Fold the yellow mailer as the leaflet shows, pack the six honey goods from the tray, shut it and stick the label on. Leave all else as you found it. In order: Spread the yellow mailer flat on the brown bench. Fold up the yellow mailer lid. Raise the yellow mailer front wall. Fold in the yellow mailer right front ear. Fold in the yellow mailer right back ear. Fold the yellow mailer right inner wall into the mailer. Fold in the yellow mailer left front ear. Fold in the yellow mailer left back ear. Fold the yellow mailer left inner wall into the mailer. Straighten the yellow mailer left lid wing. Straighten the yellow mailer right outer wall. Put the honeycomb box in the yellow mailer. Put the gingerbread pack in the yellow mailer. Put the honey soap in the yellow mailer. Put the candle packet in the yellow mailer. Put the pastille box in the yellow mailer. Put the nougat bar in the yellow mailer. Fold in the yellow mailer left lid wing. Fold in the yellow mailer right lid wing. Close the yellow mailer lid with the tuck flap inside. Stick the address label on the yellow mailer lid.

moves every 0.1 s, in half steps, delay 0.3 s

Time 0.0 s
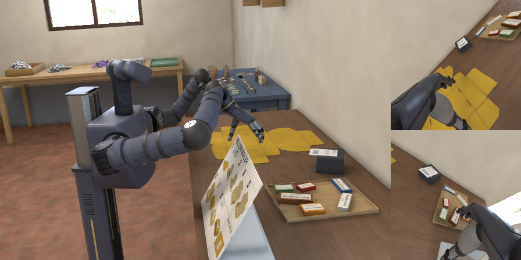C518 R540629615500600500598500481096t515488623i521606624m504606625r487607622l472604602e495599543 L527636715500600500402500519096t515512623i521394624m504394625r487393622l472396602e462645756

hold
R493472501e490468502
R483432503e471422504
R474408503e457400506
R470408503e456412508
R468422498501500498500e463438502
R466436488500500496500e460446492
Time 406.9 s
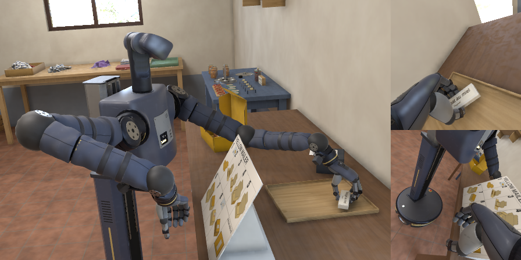C518 R473652499500600500515500599042t515518624i521575626m504575625r488575621l472578609e403568477 L624675576500600500411501545029t516478625i521434626m504434625r487435622l472439609e544636642

L445484587496490503500
L445488587496492503500
L444490584498492504500
L445492582498492504500
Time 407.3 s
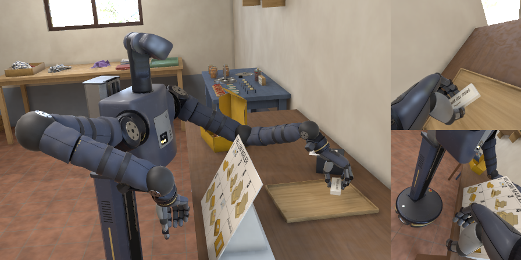C518 R473652499500600500515500599042t515518624i521575626m504575625r488575621l472578609e403568477 L616667588501600498407501538028t516478625i521434626m504434625r487435622l472439609e541642659

L446492585498490504500
L447492586498490504500
L448490588496490503500
L450490589496490503500
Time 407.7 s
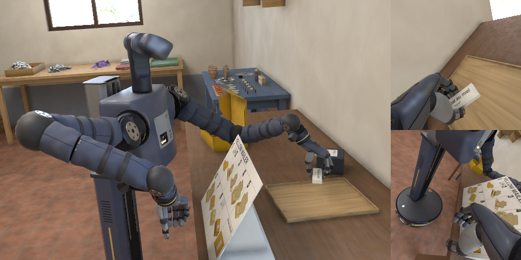C518 R473652499500600500515500599042t515518624i521575626m504575625r488575621l472578609e403568477 L602664609499600495405501531028t516478625i521434626m504434625r487435622l472439609e533647678

L453490588496490503500
L455490589495490502500
L455492589495490502500t500477494
L456494590495490502500e432460589
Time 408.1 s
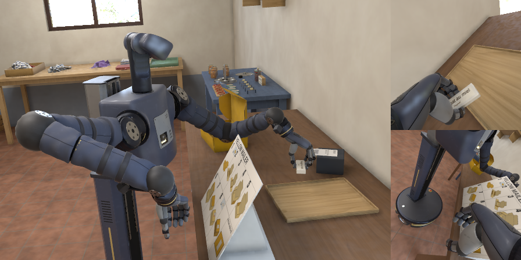C518 R473652499500600500515500599042t515518624i521575626m504575625r488575621l472578609e403568477 L593662625499600493403501524028t516478625i521434626m504434625r487435622l472439609e523646696

L456492590495490502500e429450588
L454492591496490503500e422444582
L452492586496490503500e416470559
L453490584495490502500e409508531
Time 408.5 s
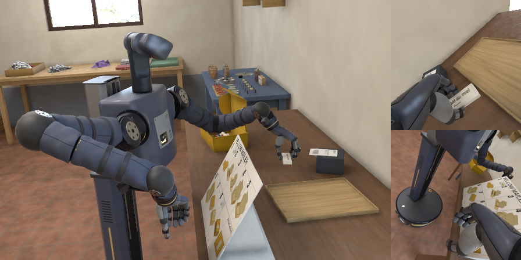C518 R473652499500600500515500599042t515518624i521575626m504575625r488575621l472578609e403568477 L584661644499599489401501517028t515478625i521434626m504434625r487435622l472439609e508639715

L450494585495490502500e404530514
L446496585496490503500e403536502
L440496582499490502500
L434496577502490501500
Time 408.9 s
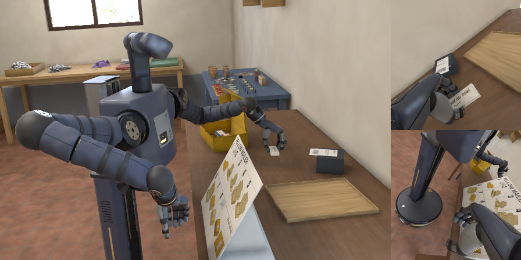C518 R473652499500600500515500599042t515518624i521575626m504575625r488575621l472578609e403568477 L573659663500599484400501509028t515478625i521434626m504434625r487435622l472439609e489638724

L428498572502490501500
L424498565502492501500
L422498564503492504500t499478494
L423498567503492504500
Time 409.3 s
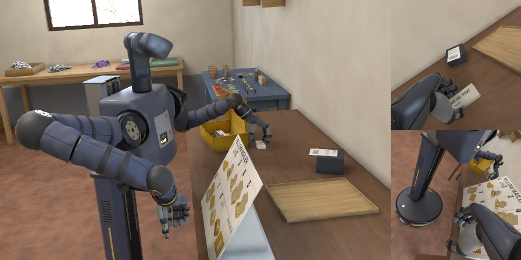C518 R473652499500600500515500599042t515518624i521575626m504575625r488575621l472578609e403568477 L560657680501599483400501502028t515478625i521434626m504434625r487435622l472439609e468645721

L427500569504492502500
L433500574504492502500
L443500581505490503500
L454500586508490502500
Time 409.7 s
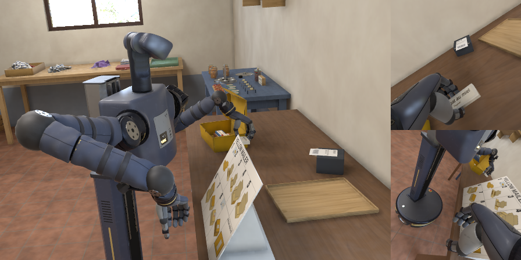C518 R473652499500600500515500599042t515518624i521575626m504575625r488575621l472578609e403568477 L544656694501599485400501496028t515478625i521434626m504434625r487435622l472439609e449649714

L463500591508488502500
L468500593508488502500
L474500594508490502500
L479500594508492502500
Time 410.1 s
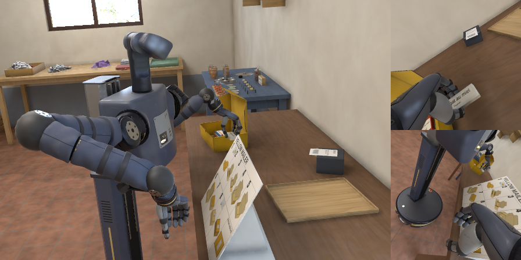C518 R473652499500600500515500599042t515518624i521575626m504575625r488575621l472578609e403568477 L532656712502599490401501489028t515478625i521435626m504434625r487435622l472439609e438648710

L480500597505494503500
L481502598504496502500
L485502599504496500500
L488504599504496500500
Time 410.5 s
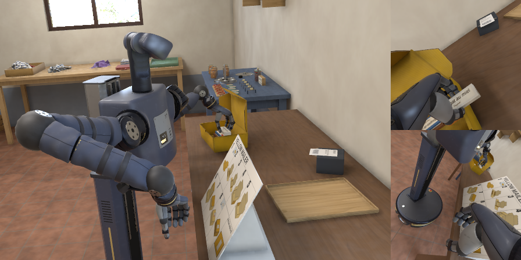C518 R473652499500600500515500599042t515518624i521575626m504575625r488575621l472578609e403568477 L527656733501600495402500482028t515478625i521435626m504434625r487435622l472439609e436646711

L489506597504496502500
L495510593505494503500
L508518588506494501500
L513532569
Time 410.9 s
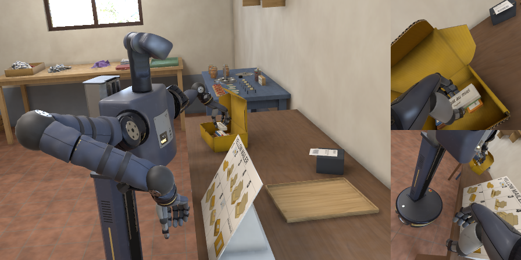C518 R473652499500600500515500599042t515518624i521575626m504575625r488575621l472578609e403568477 L523657754501600497402500479028t515478625i521435626m504434625r487435622l472439609e439642715

L514550536
L508554511
L504544500
L501530498
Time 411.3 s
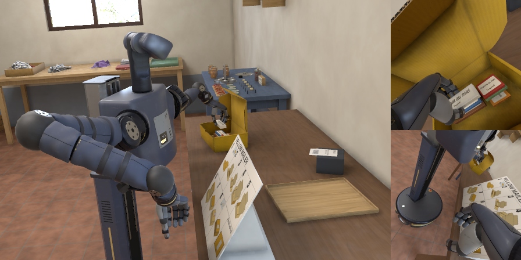C518 R473652499500600500515500599042t515518624i521575626m504575625r488575621l472578609e403568477 L525664771500600499403500476028t515478625i521435626m504434625r487435622l472439609e445641719

L501520498
L501512498
hold
hold
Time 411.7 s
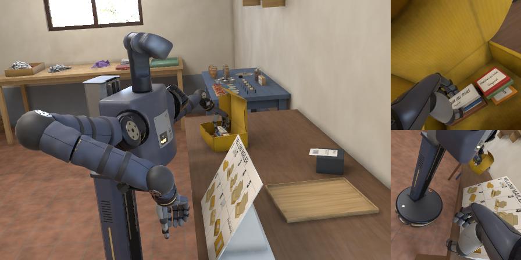C518 R473652499500600500515500599042t515518624i521575626m504575625r488575621l472578609e403568477 L526671772500600500403500476028t515478625i521435626m504434625r487435622l472439609e445644717

Lt500488498i500507498m500503499r500502499
Lt501500500i500501500m500501500r500501500
Lt500501500i500498500m500498500r500498500l500498500
Lt500502500i500497500m500497500r500497500l500497500
Lt500503500i500496500m500496500r500495500l500495500
Lt500507499i500490499m500492500r500490500l500490500
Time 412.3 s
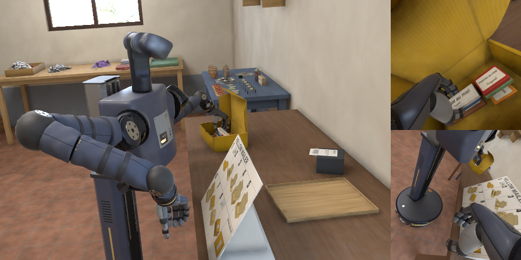C518 R473652499500600500515500599042t515518624i521575626m504575625r488575621l472578609e403568477 L526672771500600500403500476030t515480625i521434626m504434625r487435622l472439609e445644717

Li500490499m500491500r500490500l500485500
Lt500502500l500487500
Ll501492500
hold
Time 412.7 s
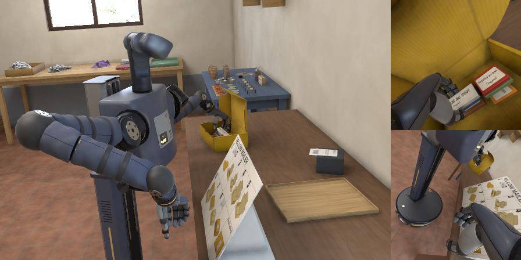C518 R473652499500600500515500599042t515518624i521575626m504575625r488575621l472578609e403568477 L526672771500600500403500476042t515484624i521427626m504427625r487427622l472431609e445644717

Lt500499500i500501500
hold
L500492500
L500482500
L498466499
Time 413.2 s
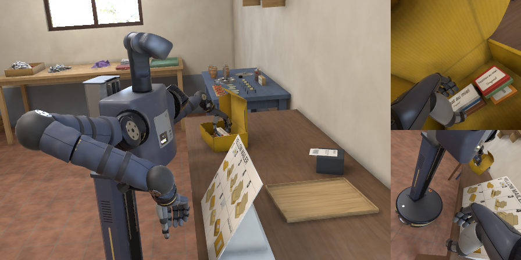C518 R473652499500600500515500599042t515518624i521575626m504575625r488575621l472578609e403568477 L526672771500600500403500476047t515485625i521422625m504423625r487422622l473420609e445644717

L496452498
L492448480
L486456451498502499500
L487472427497504501500
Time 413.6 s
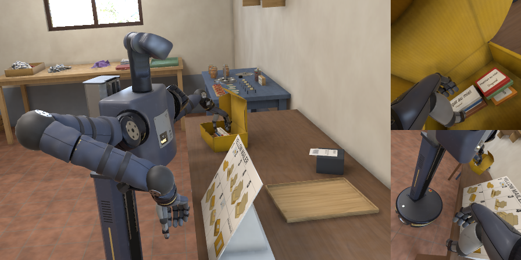C518 R473652499500600500515500599042t515518624i521575626m504575625r488575621l472578609e403568477 L525667771500600500403500476047t515484625i521423625m504423625r487422622l473420609e445641718

L497486414496504500500e468510478
L507494408496504500500
L511498408496504500500
L513498409496504500500
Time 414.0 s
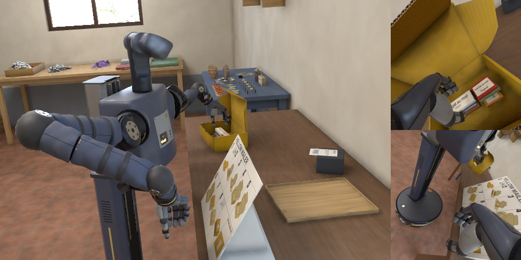C518 R473652499500600500515500599042t515518624i521575626m504575625r488575621l472578609e403568477 L523659760500600499402500478047t515484625i521423625m504422625r487422622l473420609e439642715

L516498408496504498500
L518496409496506498500
L519494409496510500500
L520494412496516500500
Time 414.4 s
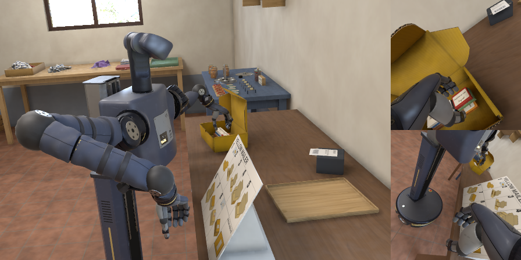C518 R473652499500600499515501599042t515518624i521575626m504575625r488575621l472578609e403568477 L526658740501600497402500481047t515484625i521423625m504422625r487422622l473420609e436646711

L524492414497524501500
L526488415497530501500
L528484416496534498500
L529484423498534499500
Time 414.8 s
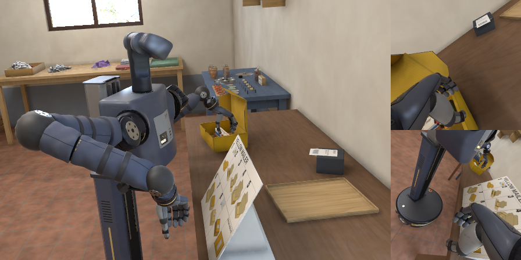C518 R473652499500600500515500599042t515518624i521575626m504575625r488575621l472578609e403568477 L530657720501600495401500490047t515484625i521423625m504422625r487422622l473420609e438647711

L529484427500534500500
L531486431503534499500
L531486435504532497500
L532484438504532497500
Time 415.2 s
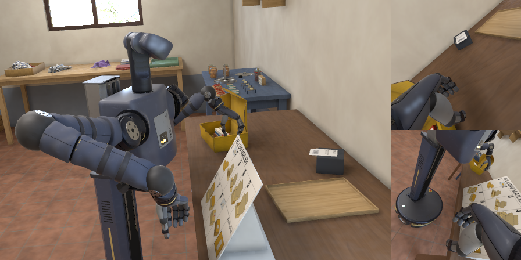C518 R473652499500600500515500599042t515518624i521575626m504575625r488575621l472578609e403568477 L536654702499600494401500515047t515484625i521423625m504422625r487422622l473420609e446645716

L533482441504532497500
L532484449504530497500
L525488461503524499500
L518490471503518499500
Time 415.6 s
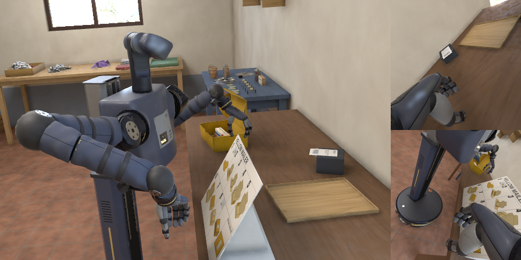C518 R473652499500600500515500599042t515518624i521575626m504575625r488575621l472578609e403568477 L543650688499600498408500538047t515484625i521423625m504422625r487422622l473420609e458641723

L513494482501512498500
L507496490501506498500
hold
L501500498
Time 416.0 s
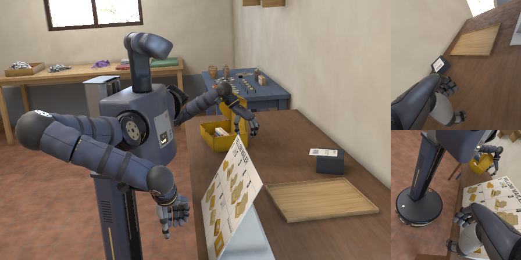C518 R473652499500600500515500599042t515518624i521575626m504575625r488575621l472578609e403568477 L548648680500600500416500554047t515484625i521423625m504422625r487422622l473420609e467636726

hold
hold
B499500498
B494500492
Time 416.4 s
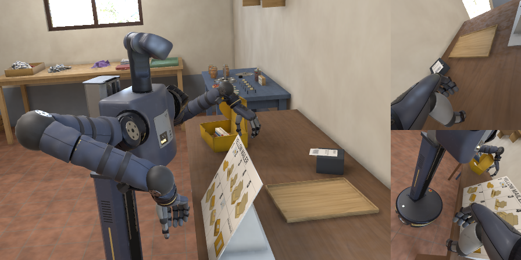C518 R473652499500600500515500599042t515518624i521575626m504575625r488575621l472578609e403568477 L549648679500600501416500555047t515484625i521423625m504422625r487422622l473420609e467636727

B487500483
B480501475
L496496500 B473501468
R496498500 L498498499500502500500 B467501462
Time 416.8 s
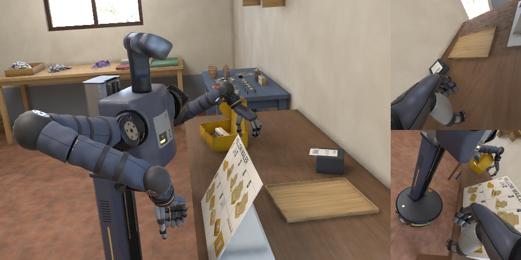C518 R466652499500600500519500598042t515518624i521575626m504575625r488575621l472578609e397568479 L548648676500600501419500558047t515484625i521423625m504422625r487422622l473420609e468636727

B461501455
B456502445
B451503437
R496500500 B447503431
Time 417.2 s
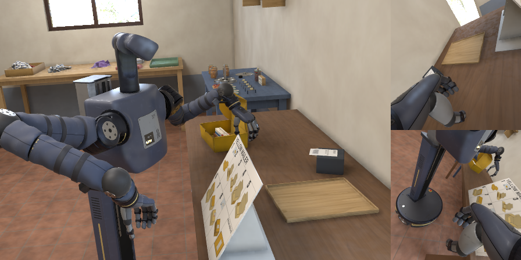C518 R442652501500600500530500596042t515518624i521575626m504575625r488575621l472578609e369568490 L544648668500600501426500567047t515484625i521423625m504422625r487422622l473420609e470636727

L498498499 B443504428
B441504424
B439504421
B437505419
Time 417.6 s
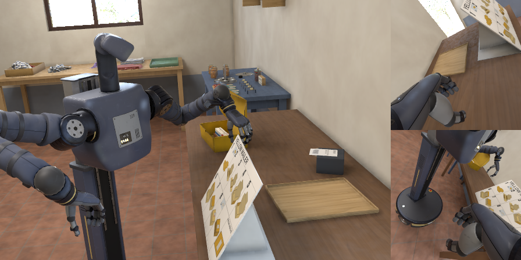C518 R393652514500600500551500586042t515518624i521575626m504575625r488575621l472578609e326568515 L531647652500600501444500583047t515484625i521423625m504422625r487422622l473420609e474636727

B436505417
B437505419
R501498503 B438505421
B440505422
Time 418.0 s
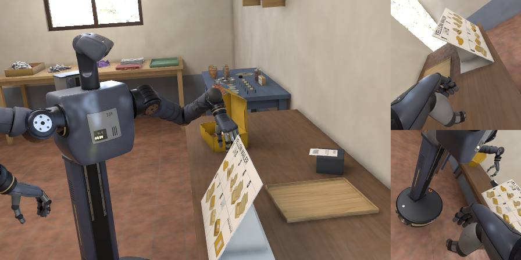C518 R352652536500600500568500573042t515518624i521575626m504575625r488575621l472578609e283568557 L517647641501600500463500593047t515484625i521423625m504422625r487422622l473420609e478636726

B442505426
B445504431
B449504436
R503500499 B454503441
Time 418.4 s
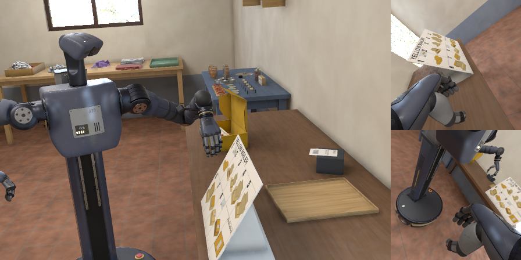C518 R310652574500600500585500552042t515518624i521575626m504575625r488575621l472578609e252568606 L497647631501600500489500599047t515484625i521423625m504422625r487422622l473420609e481636724

L503502499 B459503449
L503502499 B465502457
B471502465
B477501474
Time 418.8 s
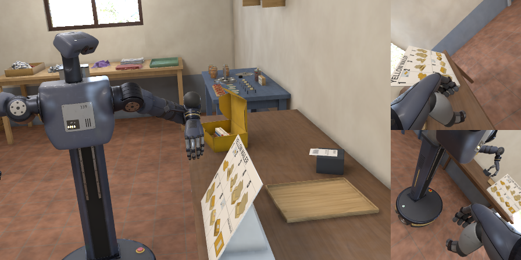C518 R290652601500600500593500538042t515518624i521575626m504575625r488575621l472578609e236568649 L484647628501600500505500600047t515484625i521423625m504422625r487422622l473420609e483636722

R502500496 L503502499 B483501483
R504500495 B490501490
B495501496
B491501499
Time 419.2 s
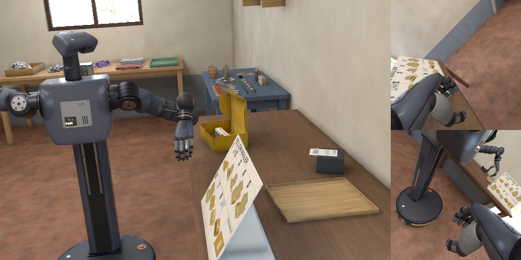C518 R281652619500600500596500529042t515518624i521575626m504575625r488575621l472578609e231568671 L476647628501600500514500599047t515484625i521423625m504422625r487422622l473420609e484636722

L500500500 B479501499
B466501501
B454500507
B445500509
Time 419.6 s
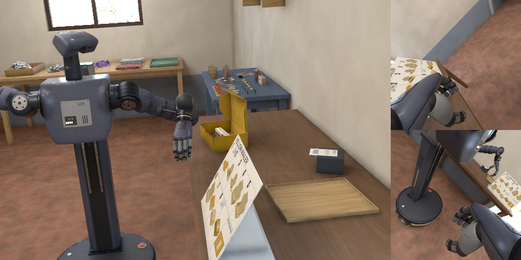C518 R280652624499600501596500528042t515518624i521575626m504575625r488575621l472578609e230568679 L475648630500600501516499599047t515484625i521423625m504422625r487422622l473420609e484636725

B440499508
B438499507
B438499506
B443499505
